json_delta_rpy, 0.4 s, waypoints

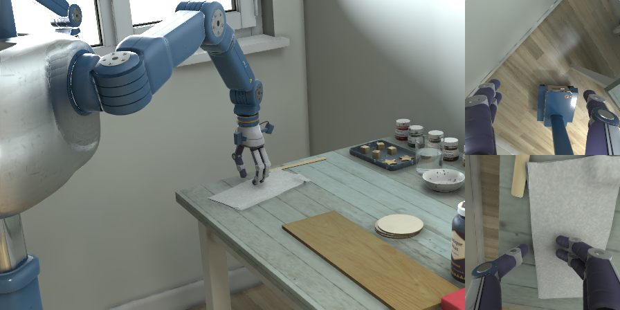R 638 -285 25, 1 2 -100, -52 -86 -2, 42, tips 0 -30 145, 12 29 146, -12 29 146. L 660 225 228, 0 0 -100, 0 -100 0, 126, tips 0 75 145, 12 -74 147, -12 -74 147. Camera -1117 -874 759, 88 32 -34, 31 -95 -8

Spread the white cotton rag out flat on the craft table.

{"right": {"position": {"x": 0.0, "y": -0.1, "z": -7.7}, "rotation": {"roll": 0.0, "pitch": -0.2, "yaw": 0.0}, "grip": 0.35, "thumb": {"thumb_x": 0.0, "thumb_y": -0.6, "thumb_z": 0.1}, "index": {"index_x": 0.0, "index_y": 0.6, "index_z": 0.1}, "middle": {"middle_x": 0.0, "middle_y": 0.6, "middle_z": 0.1}}, "left": {"position": {"x": 0.1, "y": 0.1, "z": 0.2}, "rotation": {"roll": 0.0, "pitch": -0.1, "yaw": 0.0}}}
